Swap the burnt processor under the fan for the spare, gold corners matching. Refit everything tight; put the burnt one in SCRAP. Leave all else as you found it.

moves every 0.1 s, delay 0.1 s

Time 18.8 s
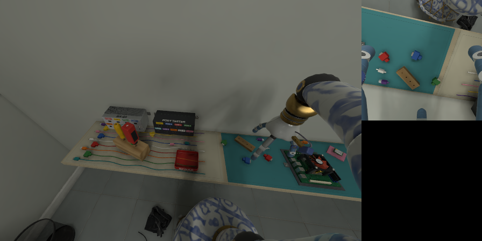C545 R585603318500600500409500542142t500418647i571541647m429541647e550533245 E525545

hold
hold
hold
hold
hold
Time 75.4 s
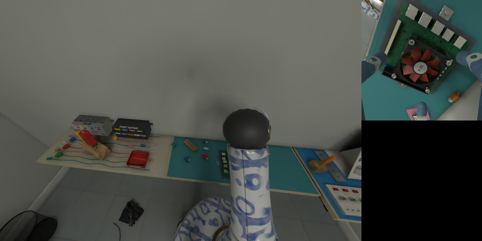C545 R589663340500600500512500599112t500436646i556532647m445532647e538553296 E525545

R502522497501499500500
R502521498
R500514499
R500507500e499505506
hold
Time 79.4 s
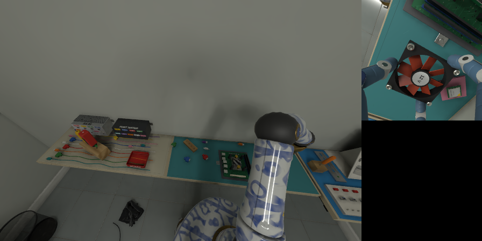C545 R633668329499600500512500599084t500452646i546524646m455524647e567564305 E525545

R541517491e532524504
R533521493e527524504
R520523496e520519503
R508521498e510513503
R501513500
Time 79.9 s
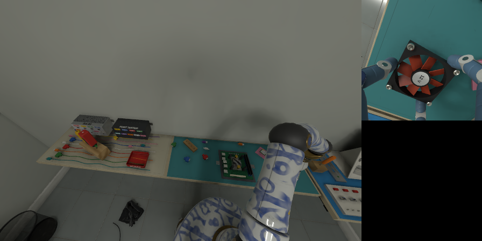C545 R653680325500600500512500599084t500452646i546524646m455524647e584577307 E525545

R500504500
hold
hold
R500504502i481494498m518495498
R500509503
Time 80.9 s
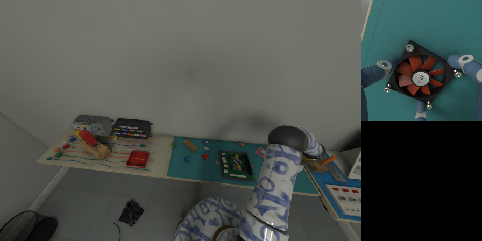C545 R653685326500600500512500599086t500452646i547525647m454525647e586580308 E525545

hold
Rt500503500i490497500m509497500
Rt500501500i500500501m500500501
Rt500499500i501500500m499500500
Rt500498500i501501500m499501500
Rt500497500i501501500m499501500
Rt500497500i502501500m498501500
Rt500490500i507505500m493505500
Rt500486500i510507499m490507499
Ri507506499m493506499
Rt500494500i503503500
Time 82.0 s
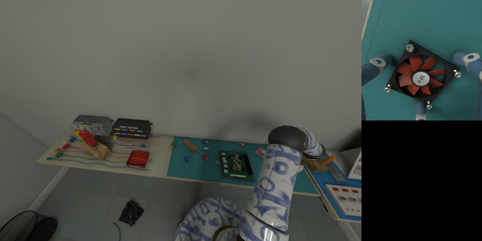C545 R653685326500600500512500599107t500439647i555530647m446530647e586580308 E525545

Ri500501500
hold
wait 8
R500497500
R500494500
R500490500
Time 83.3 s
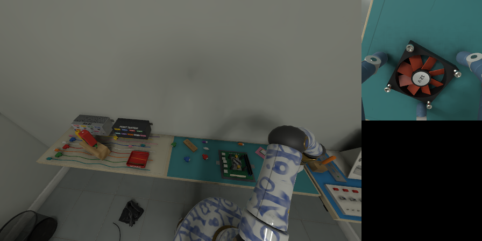C545 R653684326500600500512500599112t500436647i556532647m444532646e585579308 E525545

R500484500
R499485500
hold
hold
R501500499
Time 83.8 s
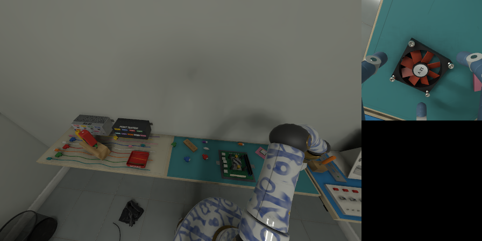C545 R653679326500600500512500599112t500436647i556532647m444532646e584576307 E525545

hold
hold
R497492501500510500500t500503500i497499500m503498500
R492484501500522500500t500509500i492496500m508496500
R484483501500530500500t500512500i489494500m511494500e480493506
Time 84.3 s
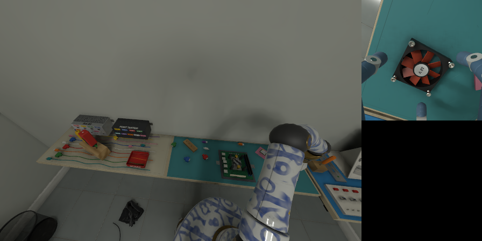C545 R653678326500600500518500598112t500436647i555532646m444532646e583576307 E525545

R479486501500535501500i489494500m511494500e475494508
R475489502499537501500t500506500i489494500m511494500
R474491502499537500500t500503500i490494500m511494500
R474493503500537500500t500504500i490494500m511494500
R473494502500538500500t500506500i490494500m510494500
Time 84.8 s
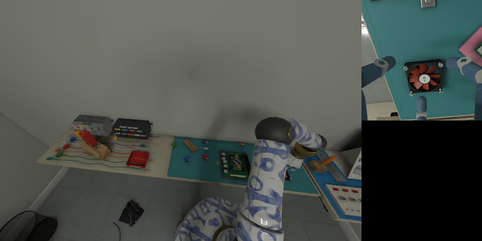C545 R640670327500600500578500562078t500449647i539523647m461523646e567571310 E525545

R473495502500538501500t500510500i490494500m510494500e471499506
R472496502499538501500t500512500i490494500m510494500
R473497502499538500500t500512500i490494500m510494500
R473497502500537500500t500512500i490494500m510494500
R472497502500537501500t500512500i490494500m509495500e471502503
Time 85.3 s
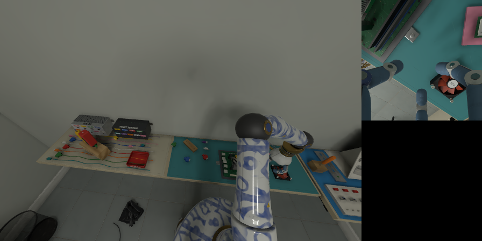C545 R626668328500600500600500502049t500462647i526515647m474515646e554570312 E525545

R472498502499538501500t500512500i495497500m504498500e471505503
R473499502499538500500t500511500i496498500m504498500e471505502
R473499501500538500500t500507497i490494495m510494495e471505500
R473499502500538500500t500502500i498499500m502499500e471506500
R472500502500538501500t500504499i496498499m503498499e471508499
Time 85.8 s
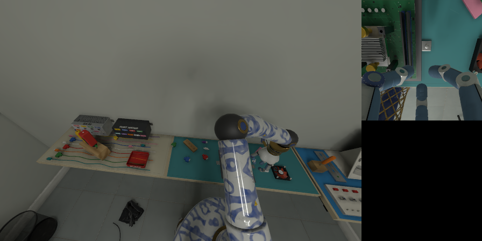C545 R610667329500600500572500430019t500480645i514508645m486508645e535573313 E525545

R472500502499537501500t500512496i489494494m511494494
R473501502499537500500t500499500i502501501m498501501
R473501502500538500500t500497501i505503502
R474502502500537500500t500494503e473511496
R478504502500532501500e477512498
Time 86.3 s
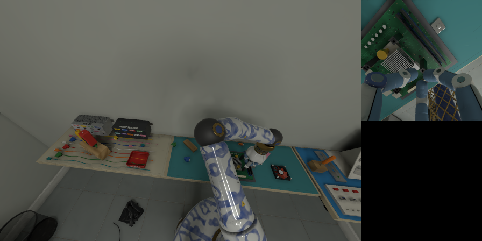C545 R596667330500600500515500401014t500482645i512507645m488507644e522576311 E525545

R483505501499526501500m498501501
R491503500499515500500
R497501500
hold
hold
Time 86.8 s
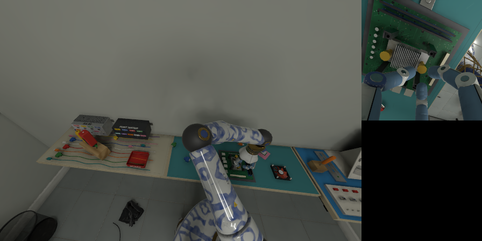C545 R589669331501600500477500403022t500481646i516510646m484509646e514580310 E525545

hold
hold
R500501500500507500500
R500501500500515500500
R500501500500517500500
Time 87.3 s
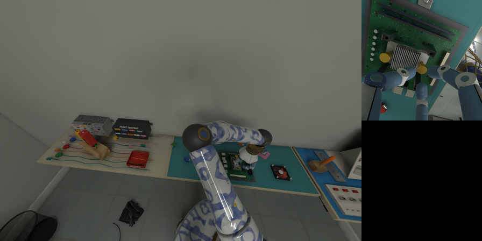C545 R589669331500600500470500405022t500481646i516510646m484509646e514580311 E525545

R500502500500517500500
R500502499500517500500
R500501499500518500500e497507502
R500501500500518500500
R499502500500517500500
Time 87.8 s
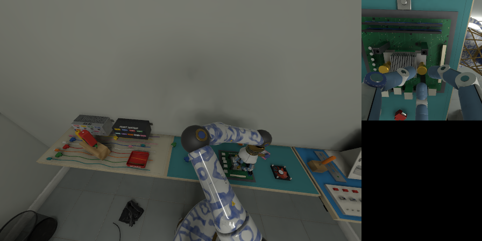C545 R589670331500600500438500422022t500481646i516510646m484509646e513584312 E525545

R499502500500517500500
R500501500500517500500
R500501500500517500500e498507502
R500502500500517500500
R500502500500517500500
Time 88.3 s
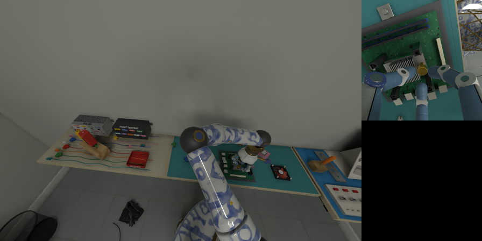C545 R588671331500600500416500446022t500481646i517510646m484509646e512587313 E525545

R500501499500517500500
R500502499500516500500
R499504500500515500500
R500508500500509500500e499509503
R500511500
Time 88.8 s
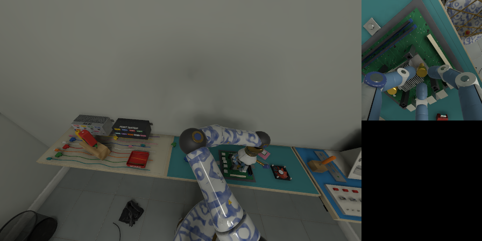C545 R588673331500600500404500471022t500481646i517510646m484509646e511590314 E525545

R500508500
hold
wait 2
Rt500505500i496498500m504498500
hold
Ri496497500m504498500
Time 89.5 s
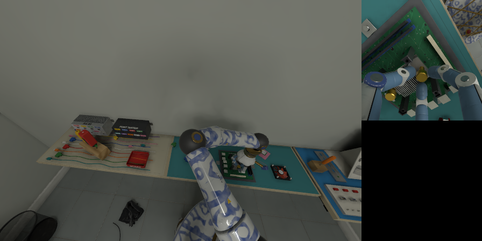C545 R588675331500600500404500471019t500483647i515509647m485509647e511591314 E525545

Rt500503498i495497497m505497497
Rt500508496i490494494m510494494
Rt500511494i486492491m514492491
Rt500512494i486491491m514492492
Rt500513493i484490490m516491490
R500499500500497500500
R500499500500490500500t500510495i488492493m512493493
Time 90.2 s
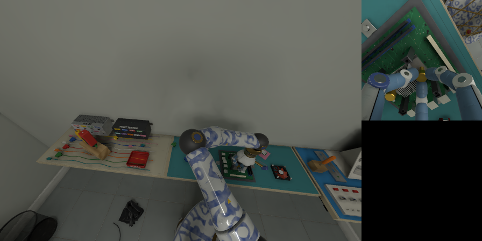C545 R588675331500600500405500470012t500486646i512507645m488507645e511591314 E525545

R500499500500481500500
R500499500500472500500e502495499
R500499500500462500500
R500499500500453500500t500511495i486492492m513493493e504490498
R500499499501447500500t500512494i484490490m515491491
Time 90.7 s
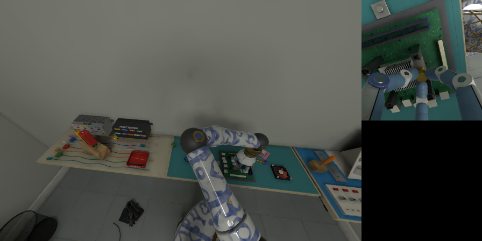C545 R588675331500600500432500427012t500486646i513507646m488507645e513587313 E525545

R500499499501445500500t500514492i482489488m517490489e506488497
R500500499500444500500t500514492i482487488m519492489
R500501500500444500500t500512494i486489491m516495492e506487496
R500500500500444500500t500512494m516495491
R500501500500444500500t500510495i491489493m513497493e507486496
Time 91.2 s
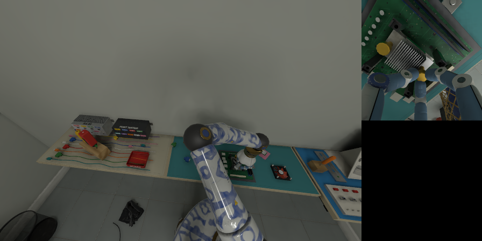C545 R588675331500600500529500404011t500486645i510508645m488504645e516579311 E525545

R500501500501444500500t500505498i495493497m508500497
R501501500501445500500t500504498i497493497m506501498e510486496
R501501500500445500500
R501500500500444500500t500506497i494494496m507500497e511486495
R501500500500444501500i493494496m508498497
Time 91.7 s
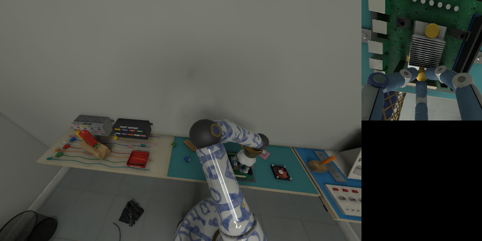C545 R588675330500600500597500478013t500485646i513507646m488507645e522571308 E525545

R500501501500445500500t500508496i491494495m508498496
R500501501500445500500i490493494m509497495e513485493
R500500501500444500500t500509496i489492494m510496495e513487494
R500500501500444500500i488492493m511495494
R500501500501444500500t500508497i491493495m508498496e516486492
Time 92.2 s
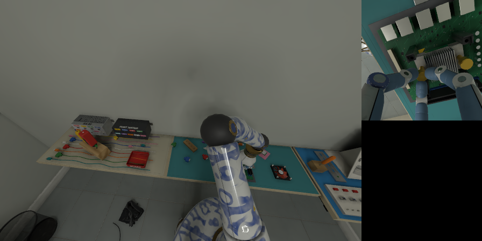C545 R588675331501600500568500574011t500486645i512506645m489506645e529563304 E525545

R500501500500445501500t500506498i494495497m506499498
R500501501500445500500
R500501501500444500500e517488492
R500501500500444500500t500507497i492494496
R500501500500445500500t500507496i491494495m507497497e517491492
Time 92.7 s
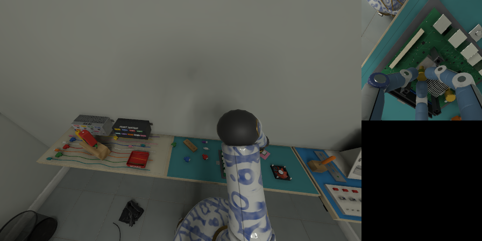C545 R588675331500600500480500598012t500485646i513507646m489507645e537557301 E525545

R500501500500445500500
R500501500500457500500
R500501500500479500500t500505498i493495496m505498498
hold
R500501500
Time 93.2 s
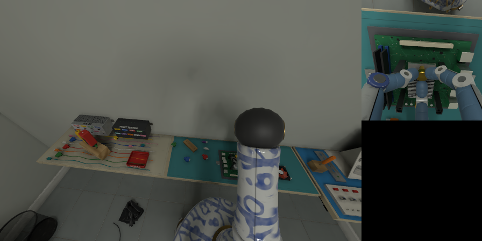C545 R588675331500600500415500553012t500486645i513507646m489507645e544552296 E525545

hold
Rt500503499i496497498m502499499
R500500500t500500499i499500500m501500500
Rt500499500i501501500m499501500
Rt500498500i501501500m498501500
Ri501501500
hold
R500499499500512500500
R500498499500535500500e487506506
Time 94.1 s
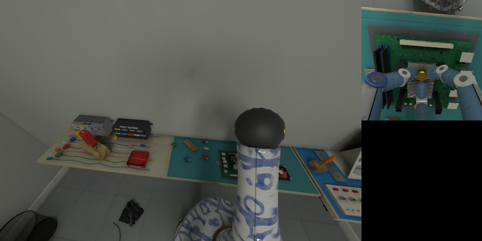C545 R588675331500600500419500558017t500483646i515508646m487508645e544552296 E525545

R500497500500550500500m499501500
R500496501500554500500e481509508
R501497500500555500500t500499500i501501500m498501500e481511508
R500498499500555500500m498501501
R500499499500555501500m498501501e483514509
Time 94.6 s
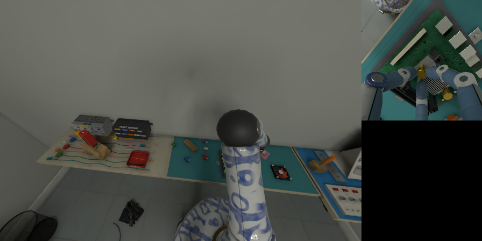C545 R588673331501600500505500600019t500482646i515509646m485509646e534557300 E525545

R500500500500555501500t500499501
R500501500499555500500i501501501
R500500499499555500500e484516509
R500500499500555500500
R500500500500555500500e486516508
